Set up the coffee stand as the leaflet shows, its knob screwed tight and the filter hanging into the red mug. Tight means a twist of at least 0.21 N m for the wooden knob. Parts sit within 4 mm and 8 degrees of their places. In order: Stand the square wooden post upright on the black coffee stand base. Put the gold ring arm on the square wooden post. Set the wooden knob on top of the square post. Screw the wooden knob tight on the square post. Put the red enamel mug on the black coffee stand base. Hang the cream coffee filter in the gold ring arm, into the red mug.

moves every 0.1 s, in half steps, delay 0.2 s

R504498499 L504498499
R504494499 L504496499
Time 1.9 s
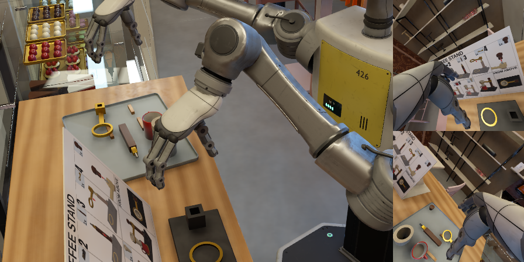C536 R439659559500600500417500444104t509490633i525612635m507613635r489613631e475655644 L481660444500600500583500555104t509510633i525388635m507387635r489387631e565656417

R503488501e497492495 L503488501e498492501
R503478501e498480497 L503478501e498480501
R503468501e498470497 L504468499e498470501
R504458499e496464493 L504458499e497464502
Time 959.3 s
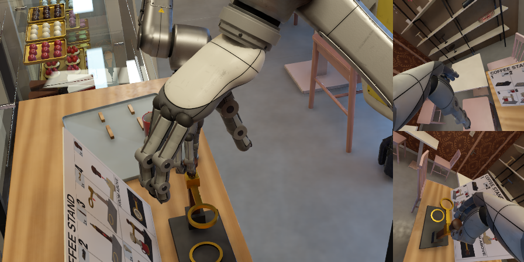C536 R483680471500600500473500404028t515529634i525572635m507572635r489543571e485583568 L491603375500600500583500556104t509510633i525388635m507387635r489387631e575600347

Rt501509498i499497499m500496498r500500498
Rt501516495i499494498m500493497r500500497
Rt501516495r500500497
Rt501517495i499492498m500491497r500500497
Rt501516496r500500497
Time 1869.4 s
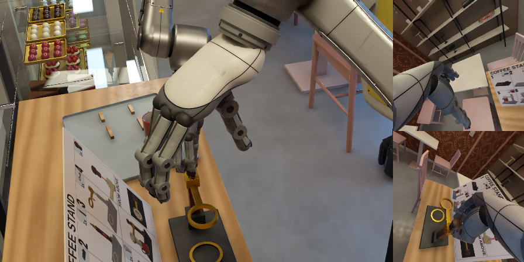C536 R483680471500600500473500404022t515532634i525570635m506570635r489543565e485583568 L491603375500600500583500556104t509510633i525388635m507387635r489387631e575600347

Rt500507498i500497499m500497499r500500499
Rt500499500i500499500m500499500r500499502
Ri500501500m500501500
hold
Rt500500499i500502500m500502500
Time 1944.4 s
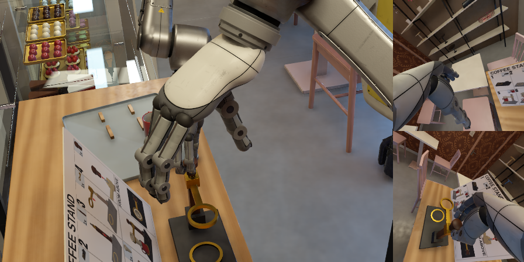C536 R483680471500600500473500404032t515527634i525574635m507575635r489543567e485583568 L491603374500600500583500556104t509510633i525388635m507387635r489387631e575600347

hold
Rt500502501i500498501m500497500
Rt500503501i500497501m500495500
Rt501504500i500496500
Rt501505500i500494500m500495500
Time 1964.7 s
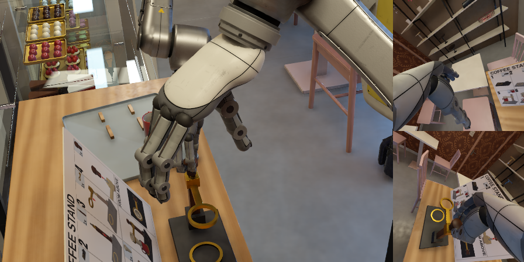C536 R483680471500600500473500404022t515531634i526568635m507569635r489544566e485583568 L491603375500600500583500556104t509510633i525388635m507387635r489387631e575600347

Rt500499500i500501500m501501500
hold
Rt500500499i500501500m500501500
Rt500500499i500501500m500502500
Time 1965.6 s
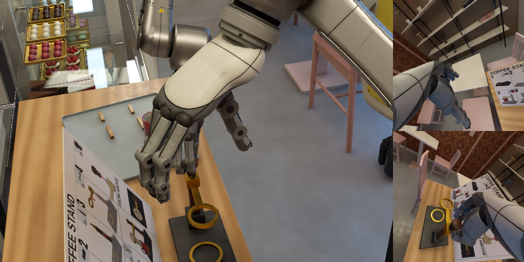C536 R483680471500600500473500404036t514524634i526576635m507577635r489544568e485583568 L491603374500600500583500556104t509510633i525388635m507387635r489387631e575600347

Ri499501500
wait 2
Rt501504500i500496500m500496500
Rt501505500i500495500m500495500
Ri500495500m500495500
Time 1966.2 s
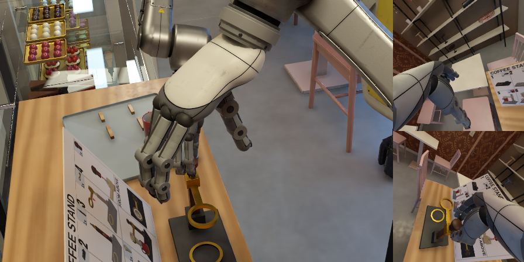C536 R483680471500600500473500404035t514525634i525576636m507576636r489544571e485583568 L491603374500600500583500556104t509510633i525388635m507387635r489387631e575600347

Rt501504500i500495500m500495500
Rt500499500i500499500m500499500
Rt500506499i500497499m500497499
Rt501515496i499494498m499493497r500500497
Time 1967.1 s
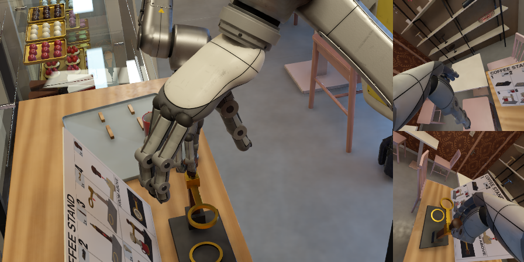C536 R483680471500600500473500404021t515532634i526569635m506569634r489544567e485583568 L491603375500600500583500556104t509510633i525388635m507387635r489387631e575600347

Rt501521494i498490497r500501497
Rt501511497i499495498m500495498r500500499
Rt500500499i501500500m499500500r500500502
Rt500499500i500501500m500501500
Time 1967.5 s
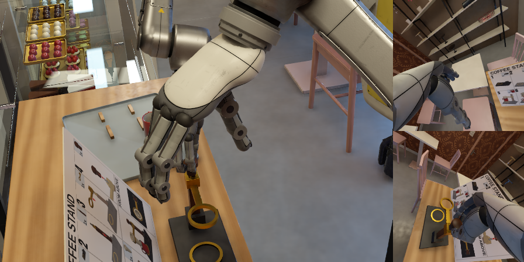C536 R483680471500600500473500404022t515531634i526569635m507569635r489544564e485583568 L491603375500600500583500556104t509510633i525388635m507387635r489387631e575600347

Ri500501500
Rt500501500i500501500m501501500
Rt500500499i500501500m500501500
Rt499496500i500505500m500505500
Rt499495500m500506500r500499502
Ri500504500r500499504
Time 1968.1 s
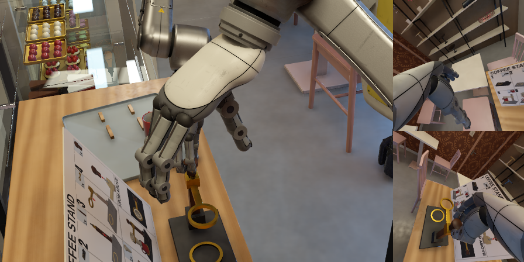C536 R483680471500600500473500404027t515529634i526571635m507571635r489544566e485583568 L491603374500600500583500556104t509510633i525388635m507387635r489387631e575600347

Rt500499500m500502500
Ri500501500r500500503
hold
hold
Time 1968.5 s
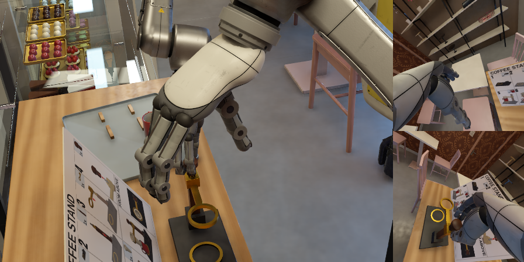C536 R483680471500600500473500404036t514525634i526576635m507577635r489543570e485583568 L491603374500600500583500556104t509510633i525388635m507387635r489387631e575600347

hold
Rt500502500i500498500m500497500
Rt501504500i500496500m500496500
hold
Rt500503500i500496500m500496500
Rt500503500i500496500m500496500
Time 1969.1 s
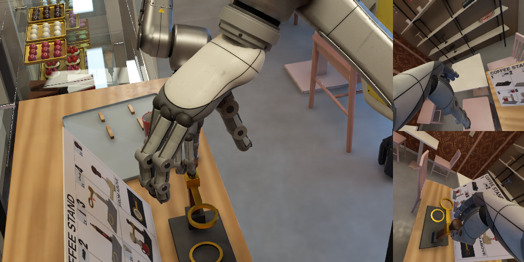C536 R483680471500600500473500404029t515528634i526573635m507573635r489543571e485583568 L491603374500600500583500556104t509510633i525388635m507387635r489387631e575600347

Rm500496500
Ri499500500m500499500
Rt501511497i499496499m500496498r500501498
Rt502520494i498492497m500492496r500500497
Rt502522493i499490497m500491496r500500497
Rt502522493i499489497m499489496r500500497
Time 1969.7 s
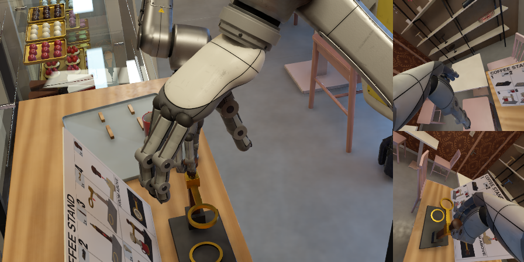C536 R483680471500600500473500404024t515530634i525570635m507570635r489543571e485583568 L491603374500600500583500556104t509510633i525388635m507387635r489387631e575600347

Rt502522493r500500497
Rt501521493r500500497
Rt501522493i498490497r500500497
Rt501521494i498491497m500491497r500501497
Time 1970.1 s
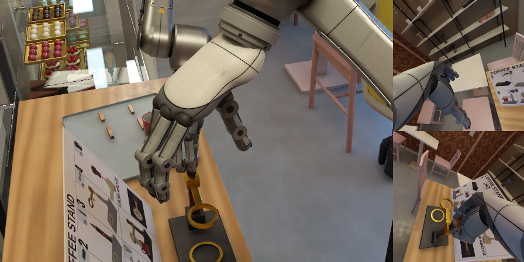C536 R483680471500600500473500404021t515531633i526569635m506569634r489544566e485583568 L491603375500600500583500556104t509510633i525388635m507387635r489387631e575600347

Rt500511498i499495499m500496499r500500499
Rt500500499i501500500m500499500r500500502
Rt500499500m500500499
Ri500501500m500501500
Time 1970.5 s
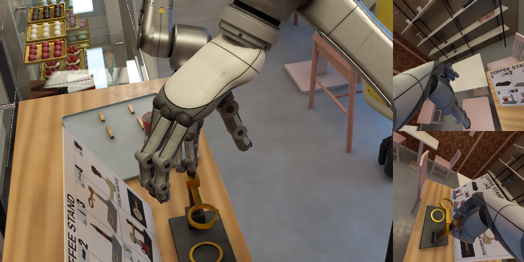C536 R483680471500600500473500404022t515531634i526569635m506569635r489544563e485583568 L491603375500600500583500556104t509510633i525388635m507387635r489387631e575600347

Rt500500499
Rt500500499i500502500m500502500
Rt499497500i500504500m500505500
Rt499496500
Rt500497500i500503500m500503500
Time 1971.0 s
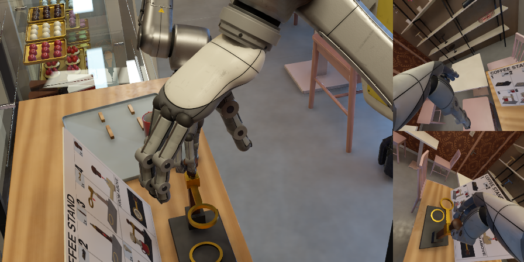C536 R483680471500600500473500404027t515528633i526571635m506571635r489544566e485583568 L491603374500600500583500556104t509510633i525388635m507387635r489387631e575600347

Rt500499500i500503500m500501500r500499503
Rm500501500r500499504
Rt500500501i499502500r500500504
Rm501501501r500500503
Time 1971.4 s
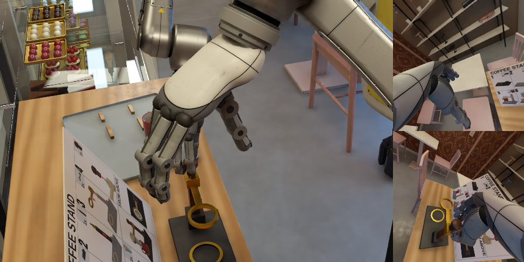C536 R483680471500600500473500404034t514525633i526576635m506575635r489543568e485583568 L491603374500600500583500556104t509510633i525388635m507387635r489387631e575600347

hold
Rt500502500i500497500m501497500r500500501
Rt501505500i500496500m500494500
Ri500496500
Rt501504500i500496500m500495500
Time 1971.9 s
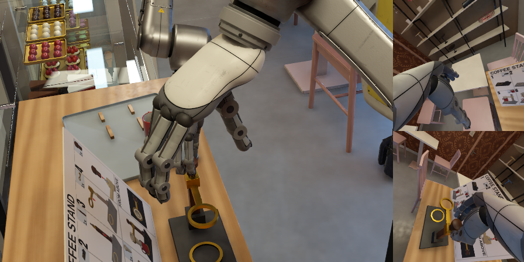C536 R483680471500600500473500404031t515527634i526574635m507573635r489543571e485583568 L491603374500600500583500556104t509510633i525388635m507387635r489387631e575600347

Rt500499500i500496500
Rt500504499i500499500m500497499
Rt501512497i499497499m499494498r500501497
Rt501512497m499495498r500500497
Rt501511498i500497499m500494498r500500497
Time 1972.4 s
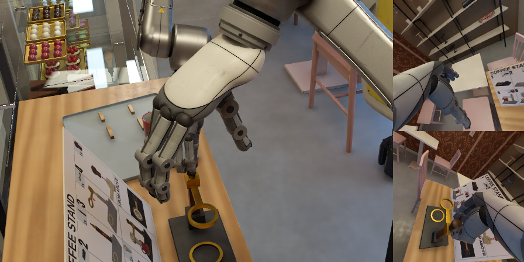C536 R483680471500600500473500404025t515529634i525570635m507570636r489543571e485583568 L491603374500600500583500556104t509510633i525388635m507387635r489387631e575600347

Rt501513497i500496499m500493497r500500497
Rt501515496i499494498m500492497r500500497
Rt501515496r500500497
Rt501514496i499495499r500501497
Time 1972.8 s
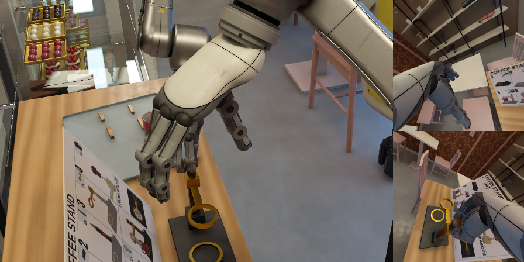C536 R483680471500600500473500404023t515531634i526570635m507569635r489544567e485583568 L491603375500600500583500556104t509510633i525388635m507387635r489387631e575600347

Rt500507499i500498500m500496499r500500499
Rt500500501i501500500m500500501r500500502
Rt500499500i500501500m500501500
hold
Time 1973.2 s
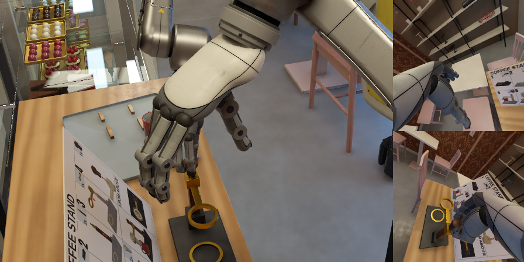C536 R483680471500600500473500404024t515530635i526570635m507570636r489544565e485583568 L491603375500600500583500556104t509510633i525388635m507387635r489387631e575600347

Rt500500499i500501500m500501499
Rt500499500i500502500m500502500
Rt499496500i500505500m500505500
Ri500503500m500504500
Rm500504500r500500501
Ri500501500r500500503
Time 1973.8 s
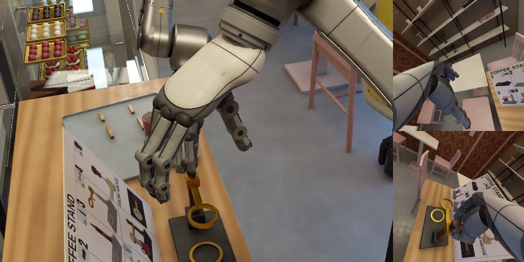C536 R483680471500600500473500404031t515527634i525574635m507574636r489544566e485583568 L491603374500600500583500556104t509510633i525388635m507387635r489387631e575600347

Rr500500504
hold
Ri500501501r500500502
hold
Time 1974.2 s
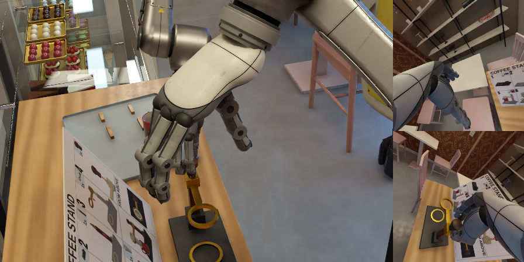C536 R483680471500600500473500404035t514525634i526575635m507577636r489544570e485583568 L491603374500600500583500556104t509510633i525388635m507387635r489387631e575600347

Rt501504500i500498500m500496500
Rt501505500i500494500m500494500
Rt501505500i500494500
Rt501504500i500495500m500495500
Rt500502499i500499499m500499499
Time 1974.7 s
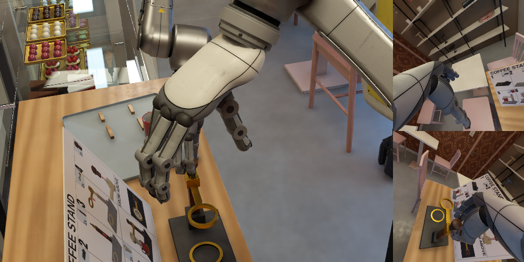C536 R483680471500600500473500404028t515528634i526573636m507572636r489544571e485583568 L491603375500600500583500556104t509510633i525388635m507387635r489387631e575600347

Rt501511497i499496498m500495498r500500498
Rt502519494i499492497m500492496r500500497
Rt502522493i499490497m500490496r500500497
Rt502521493r500500497
Rt502522493i498489497m499489496r500500497
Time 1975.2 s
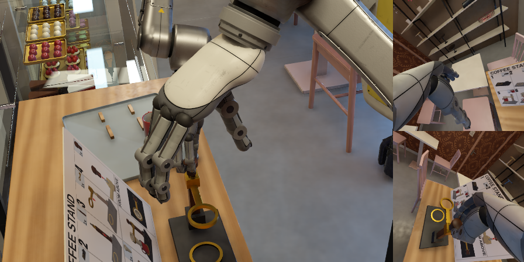C536 R483680471500600500473500404022t515531633i526569635m507570635r489544569e485583568 L491603375500600500583500556104t509510633i525388635m507387635r489387631e575600347

Rt502522493r500500497
Rt502522493r500500497
Rt501521493i499490497m500490496r500501497
Rt501511497i499495499m500495498r500500499
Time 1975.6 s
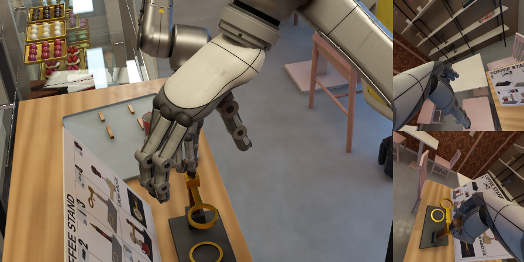C536 R483680471500600500473500404022t515531634i525569635m506569635r489544565e485583568 L491603375500600500583500556104t509510633i525388635m507387635r489387631e575600347

Rt500501500i500501500m501500500r500500502
Rt500499500m500501500
Ri500501500
Rt500500499i500501500m499501500
Rt500500499i500501500m500501500
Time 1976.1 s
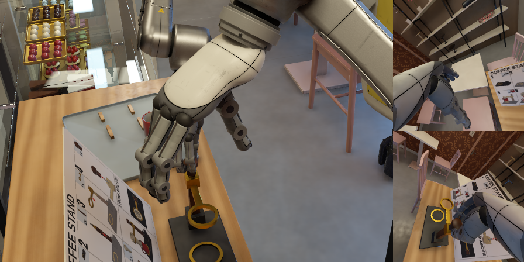C536 R483680471500600500473500404026t515529634i526571635m506571635r489544565e485583568 L491603374500600500583500556104t509510633i525388635m507387635r489387631e575600347

Rt499496500i500504500m500505500
Rm500504500
hold
Ri500502500m500502500r500499503
Rr500499504
Ri500502500r500500504
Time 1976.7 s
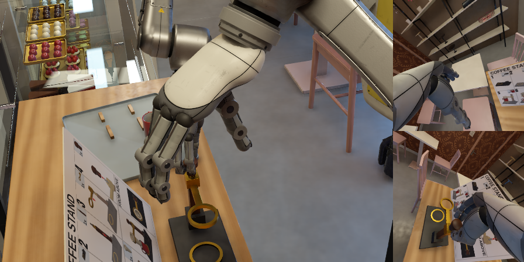C536 R483680471500600500473500404034t514525634i526574635m506575635r489544566e485583568 L491603374500600500583500556104t509510633i525388635m507387635r489387631e575600347

Rr500500503
hold
Rt500503500i500497500m500497500
Rt501504500i500496500m500495500r500500501
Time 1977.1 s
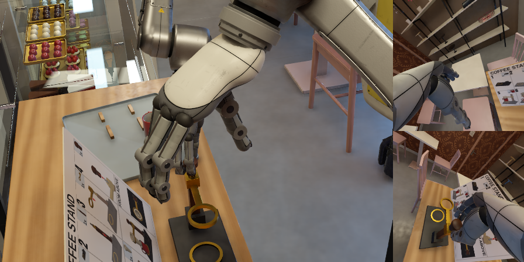C536 R483680471500600500473500404036t514525634i526576635m506576635r489543571e485583568 L491603375500600500583500556104t509510633i525388635m507387635r489387631e575600347

hold
Rt500503500i500496500m500495500
Rt500503500i500496500
hold
Ri499500500r500500499
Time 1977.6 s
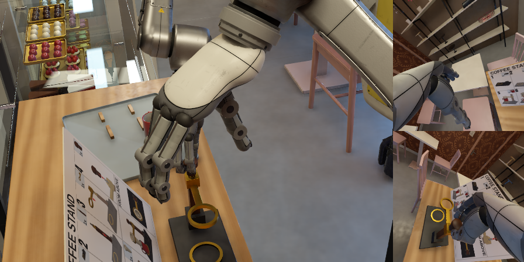C536 R483680471500600500473500404026t515529634i526571635m506571635r489543572e485583568 L491603375500600500583500556104t509510633i525388635m507387635r489387631e575600347

Rt500509498i499497499m500496498r500500497
Rt501516496i499494498m500493497
Rt501516495m500492497r500500497
Rt501517495i499492498m500491497r500500497
Rt501517495m500490497r500500497
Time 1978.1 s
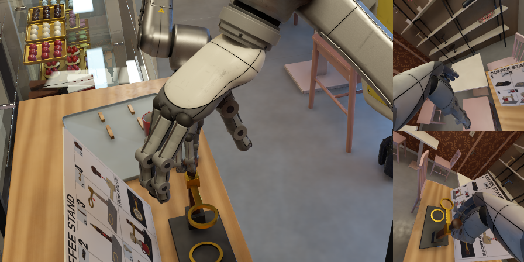C536 R483680471500600500473500404022t515531634i525569635m506570635r489543568e485583568 L491603375500600500583500556104t509510633i525388635m507387635r489387631e575600347

Rt501516496r500500497
Rt501516496m500491497r500501497
Rt501516496r500501497
Rt500508498i500497499m500496498r500500499
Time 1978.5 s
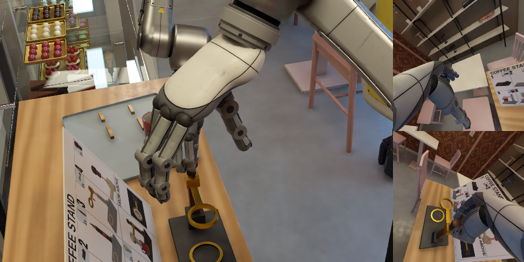C536 R483680471500600500473500404022t515531634i525569635m507569635r489543565e485583568 L491603374500600500583500556104t509510633i525388635m507387635r489387631e575600347

Rt500500499i500501500m499500500r500499502
Rt500499500m500501500
Ri500501500
Ri500501500m500501500
Rt500499500i500501500m500501500
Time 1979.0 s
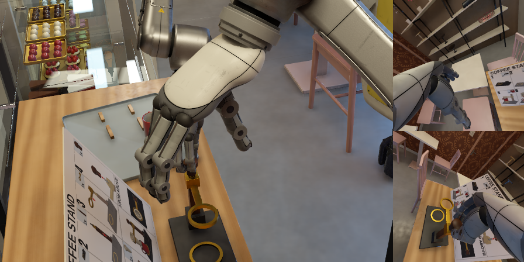C536 R483680471500600500473500404026t515529634i525571635m506571635r489543565e485583568 L491603374500600500583500556104t509510633i525388635m507387635r489387631e575600347

Rt499496500i500505500m500505500
Rt499495500m500506500r500500503
Rt499497500i500504500r500500504
Rr500500504
Rr500500503
Ri500501500
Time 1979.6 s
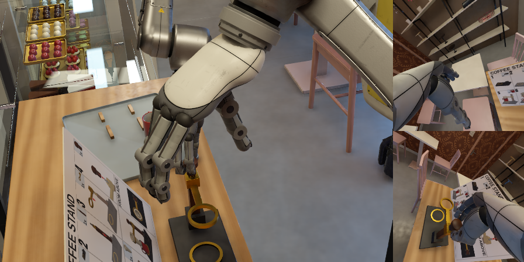C536 R483680471500600500473500404035t514525634i525575635m506576635r489543568e485583568 L491603374500600500583500556104t509510633i525388635m507387635r489387631e575600347

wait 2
Rt501503500i500497500m500496500
Rt501505500m500495500
Ri500496500m500495500
Rt501504500i500496500m500495500
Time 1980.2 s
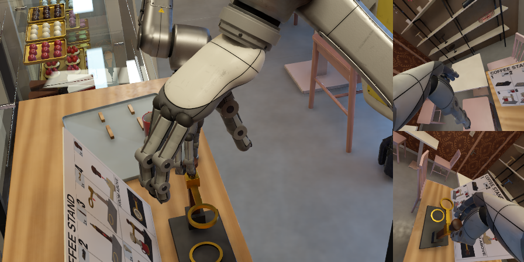C536 R483680471500600500473500404033t515526634i525575635m506575636r489543571e485583568 L491603374500600500583500556104t509510633i525388635m507387635r489387631e575600347

Rt501504500i500496500
Rt500499500i500496500
Rt500507498i500499499m500496498
Rt501515496i499496499m500493497r500500497
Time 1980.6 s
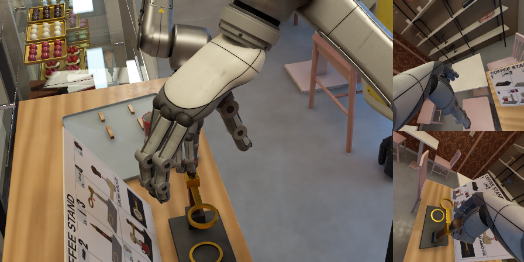C536 R483680471500600500473500404025t515529634i526570635m506570636r489543571e485583568 L491603375500600500583500556104t509510633i525388635m507387635r489387631e575600347

Rt502521494i499494498m500491496
Rt502520494i499493498m500491496r500500497
Rt502520494i499491498m500489496r500500497
Rt501520494r500500497
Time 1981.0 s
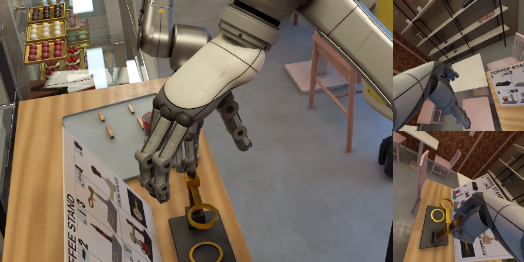C536 R483680471500600500473500404022t515532634i525570635m507569635r489543568e485583568 L491603375500600500583500556104t509510633i525388635m507387635r489387631e575600347

Rt501519494r500500497
Rt501518495i499493498m499490497r500501497
Rt501517495i499494498m499491497r500501497
Rt500509498i499497499m500496498r500500499
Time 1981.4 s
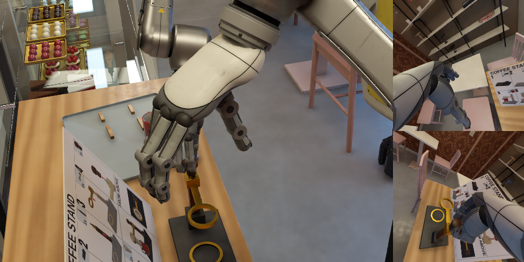C536 R483680471500600500473500404022t515531634i526569635m507569635r489543564e485583568 L491603374500600500583500556104t509510633i525388635m507387635r489387631e575600347

Rt500501500i500500501m501500500r500499502
Rt500499500i500501500m501501500
hold
Rt500500499i500501499m500501499
Rt500499500i500501500
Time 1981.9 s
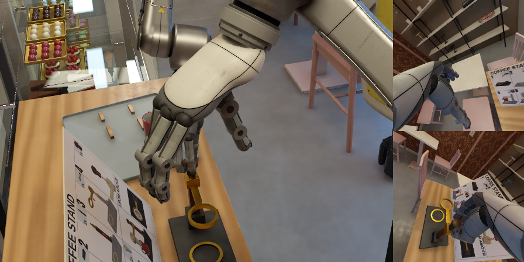C536 R483680471500600500473500404025t515529634i526570635m507570636r489543565e485583568 L491603374500600500583500556104t509510633i525388635m507387635r489387631e575600347

Rt499496500i500505500m500506500
Rt499495500m500507500r500500503
Rt499496500i500504500m500505500r500500505
Rt500499500
Ri500501500r500501503
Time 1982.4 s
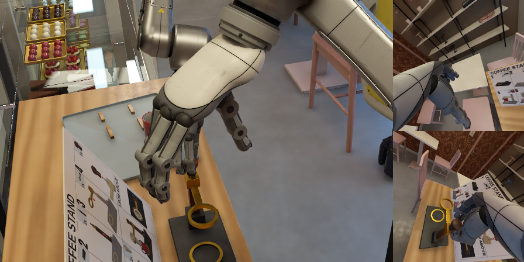C536 R483680471500600500473500404035t514525634i526575635m507577635r489543567e485583568 L491603374500600500583500556104t509510633i525388635m507387635r489387631e575600347

hold
Rr500500501
Rr500500501
Rt500503500i500498500m500497500
Rt501504500i500496500m500495500
Rt501504500
Rt501504500i500496500m500495500
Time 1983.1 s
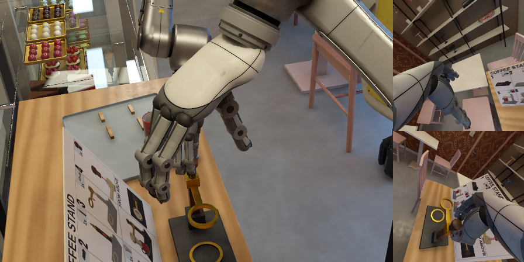C536 R483680471500600500473500404032t515527634i526574635m507575635r489544571e485583568 L491603374500600500583500556104t509510633i525388635m507387635r489387631e575600347

Ri500496500m500496500
Rt500499500i500501500m499500500
Rt500508498i499498499m499497498r500500499
Rt501517495i499494498m499493497r500500497
Rt502523493i499490497m500490496
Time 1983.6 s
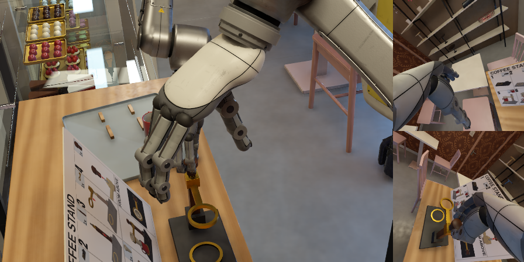C536 R483680471500600500473500404026t515529634i525571635m506571635r489544571e485583568 L491603375500600500583500556104t509510633i525388635m507387635r489387631e575600347

Rt502521494r500500497
Rt501514496i499494499m500493498r500500497
Rt501514496r500500497
Rt501514496r500500497
Rt501514496r500501497
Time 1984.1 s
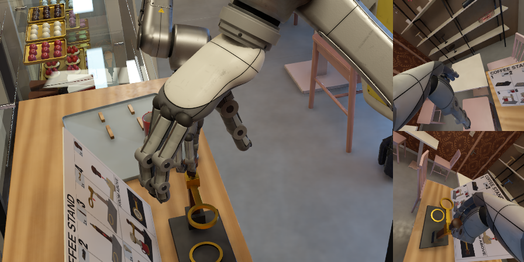C536 R483680471500600500473500404022t516532633i526570635m506570634r489544567e485583568 L491603375500600500583500556104t509510633i525388635m507387635r489387631e575600347

Rt501514496r500501497
Rt500507498i500497499m500497499r500500499
Rt500501500i500499500m500499500r500499502
Rt500499500i500501500m500501500
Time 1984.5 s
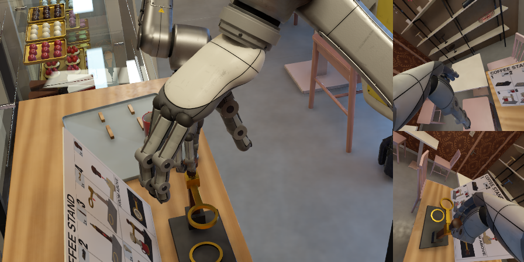C536 R483680471500600500473500404022t515531634i526570635m506570635r489544563e485583568 L491603375500600500583500556104t509510633i525388635m507387635r489387631e575600347

hold
Rt500500499i500502500m500502500
Rt500500499i500502500
Rt500497500i500504500m500504500
Rt499497500
hold
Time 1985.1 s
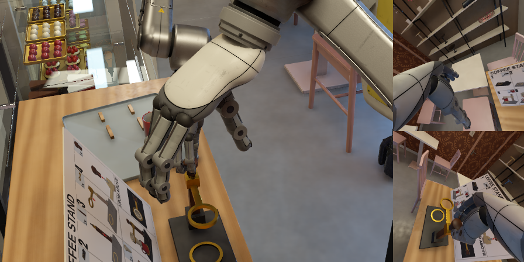C536 R483680471500600500473500404028t515528633i526573635m506572635r489544565e485583568 L491603374500600500583500556104t509510633i525388635m507387635r489387631e575600347

Ri500501500m500502500r500500503
Ri500501500r500500504
Rt500499500i500501500r500500504
Rt500499501r500500503
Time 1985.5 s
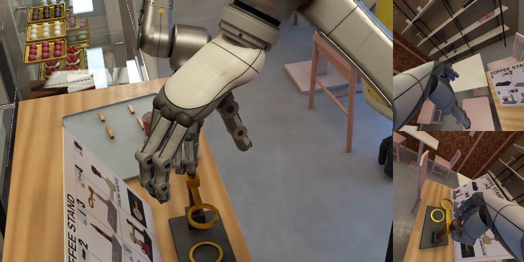C536 R483680471500600500473500404033t515526633i526575635m506576635r489543568e485583568 L491603374500600500583500556104t509510633i525388635m507387635r489387631e575600347

hold
Rt500502501i500498501m500497501r500500502
Rt501505500i500496500m500496500r500500501
Rt501505500i500496500m500496500
Rt501505500i500494500m500495500
